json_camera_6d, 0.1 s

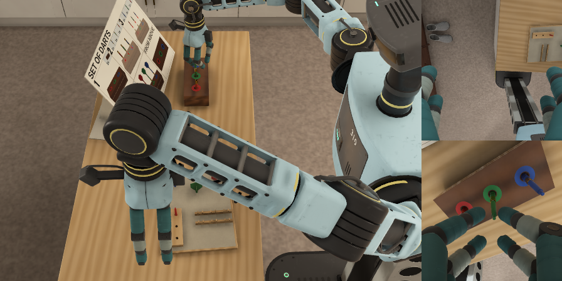R -35 -251 1585, 8 66 75, 47 -69 55, 13, tips 19 -14 131, 19 15 131, -19 14 131, -19 -14 131. L -84 116 769, 1 63 77, -3 -77 63, 112, tips 19 66 131, 19 -66 131, -19 -66 131, -19 66 131. Base. Camera 1194, -1 -63 -78
{"right": {"position": [-0.035, -0.251, 1.585], "rotation": [-0.878, -0.307, 0.366, 0.471, -0.689, 0.551], "gripper": 0.013, "thumb": [0.019, -0.014, 0.131], "index": [0.019, 0.015, 0.131], "middle": [-0.019, 0.014, 0.131], "ring": [-0.019, -0.014, 0.131]}, "left": {"position": [-0.084, 0.116, 0.769], "rotation": [-1.000, 0.029, -0.009, -0.028, -0.774, 0.632], "gripper": 0.112, "thumb": [0.019, 0.066, 0.131], "index": [0.019, -0.066, 0.131], "middle": [-0.019, -0.066, 0.131], "ring": [-0.019, 0.066, 0.131]}, "base": [0.000, 0.000, 0.000]}

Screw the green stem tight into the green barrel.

{"right": {"position": [-0.033, -0.259, 1.592], "rotation": [-0.987, 0.158, -0.010, -0.130, -0.770, 0.625], "gripper": 0.013, "thumb": [0.019, -0.014, 0.131], "index": [0.019, 0.015, 0.131], "middle": [-0.019, 0.013, 0.131], "ring": [-0.019, -0.013, 0.131]}, "left": {"position": [-0.084, 0.116, 0.769], "rotation": [-1.000, 0.029, -0.008, -0.028, -0.775, 0.631], "gripper": 0.112, "thumb": [0.019, 0.066, 0.131], "index": [0.019, -0.066, 0.131], "middle": [-0.019, -0.066, 0.131], "ring": [-0.019, 0.066, 0.131]}, "base": [0.000, 0.000, 0.000]}
